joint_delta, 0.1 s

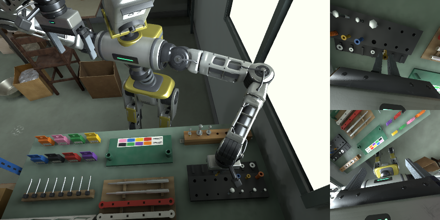R joints 138 20 -77 88 -41 115 -95, 275 -51 544, 0 0 -100, 0 -100 0, 110. L joints 33 89 -47 103 86 -76 36, 350 471 114, 1 0 -100, 37 -93 0, 15. Torso joints 448. Base. Camera 634 390 881, -54 -24 -81, -33 94 -6

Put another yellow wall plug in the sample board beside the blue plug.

L484584483584539545525485 B500500500
